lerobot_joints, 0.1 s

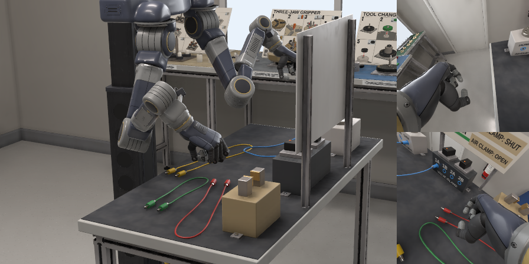R joints 91 33 -35 94 61 -105 -36, 337 -466 934, -4 26 -96, 99 12 -1, 10, tips 17 29 106, 18 65 108, 6 43 74, -10 40 66, -22 39 59. L joints -26 43 70 129 -13 -115 -33, 400 297 1006, 8 -24 -97, -95 -31 0, 10, tips 17 -29 107, 18 -65 108, 6 -43 74, -10 -40 66, -21 -39 59. Torso joints 605. Base. Camera 906 -2071 1519, -34 90 -28, 94 34 -3
{"right_j1.pos": 91.5, "right_j2.pos": 32.9, "right_j3.pos": -35.3, "right_j4.pos": 94.2, "right_j5.pos": 60.7, "right_j6.pos": -104.6, "right_j7.pos": -35.6, "right_grip.pos": 11, "right_thumb_x.pos": 17.2, "right_thumb_y.pos": 28.9, "right_thumb_z.pos": 106.2, "right_index_x.pos": 17.7, "right_index_y.pos": 65.4, "right_index_z.pos": 107.5, "right_middle_x.pos": 6.3, "right_middle_y.pos": 43.4, "right_middle_z.pos": 74.1, "right_ring_x.pos": -9.7, "right_ring_y.pos": 40.1, "right_ring_z.pos": 66.2, "right_little_x.pos": -21.6, "right_little_y.pos": 39.0, "right_little_z.pos": 59.1, "left_j1.pos": -26.1, "left_j2.pos": 43.2, "left_j3.pos": 69.8, "left_j4.pos": 128.6, "left_j5.pos": -12.5, "left_j6.pos": -115.1, "left_j7.pos": -33.3, "left_grip.pos": 11, "left_thumb_x.pos": 17.5, "left_thumb_y.pos": -29.0, "left_thumb_z.pos": 106.5, "left_index_x.pos": 17.8, "left_index_y.pos": -65.0, "left_index_z.pos": 107.8, "left_middle_x.pos": 6.5, "left_middle_y.pos": -43.4, "left_middle_z.pos": 73.8, "left_ring_x.pos": -9.6, "left_ring_y.pos": -40.1, "left_ring_z.pos": 65.8, "left_little_x.pos": -21.2, "left_little_y.pos": -39.3, "left_little_z.pos": 59.2, "t1.pos": 605.4, "forward.pos": 0.0, "left.pos": 0.0, "turn_left.pos": 0.0}

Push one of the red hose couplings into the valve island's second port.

{"right_j1.pos": 92.4, "right_j2.pos": 30.2, "right_j3.pos": -36.0, "right_j4.pos": 95.3, "right_j5.pos": 59.2, "right_j6.pos": -104.2, "right_j7.pos": -36.9, "right_grip.pos": 11, "right_thumb_x.pos": 17.2, "right_thumb_y.pos": 28.0, "right_thumb_z.pos": 106.4, "right_index_x.pos": 17.6, "right_index_y.pos": 64.9, "right_index_z.pos": 107.7, "right_middle_x.pos": 6.3, "right_middle_y.pos": 43.4, "right_middle_z.pos": 74.2, "right_ring_x.pos": -9.8, "right_ring_y.pos": 40.2, "right_ring_z.pos": 65.6, "right_little_x.pos": -21.4, "right_little_y.pos": 38.9, "right_little_z.pos": 58.6, "left_j1.pos": -26.1, "left_j2.pos": 43.2, "left_j3.pos": 69.8, "left_j4.pos": 128.6, "left_j5.pos": -12.6, "left_j6.pos": -115.1, "left_j7.pos": -33.3, "left_grip.pos": 11, "left_thumb_x.pos": 17.6, "left_thumb_y.pos": -29.1, "left_thumb_z.pos": 106.5, "left_index_x.pos": 17.7, "left_index_y.pos": -65.0, "left_index_z.pos": 107.9, "left_middle_x.pos": 6.5, "left_middle_y.pos": -43.6, "left_middle_z.pos": 73.7, "left_ring_x.pos": -9.7, "left_ring_y.pos": -40.1, "left_ring_z.pos": 65.1, "left_little_x.pos": -21.3, "left_little_y.pos": -39.5, "left_little_z.pos": 58.6, "t1.pos": 605.3, "forward.pos": 0.0, "left.pos": 0.2, "turn_left.pos": 0.0}
